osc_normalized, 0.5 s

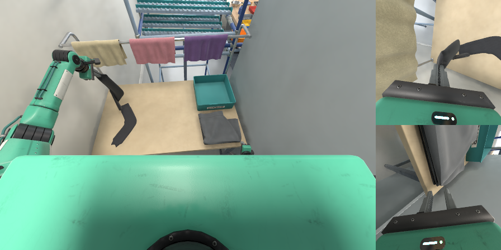R 396 -372 74, 73 -18 -65, 67 5 74, 30. L 751 550 367, 53 4 -85, -85 -4 -53, 3. Base. Head 0 62. Camera 118 2 901, 47 0 -88, 0 -100 0

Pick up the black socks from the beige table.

[0.000, 0.000, 0.000, 0.000, 0.000, 0.000, 0.46, 0.082, -0.004, -0.056, 0.238, 0.021, -0.373, 1.00, 0.000, 0.000, 0.000, 0.000, 0.000]
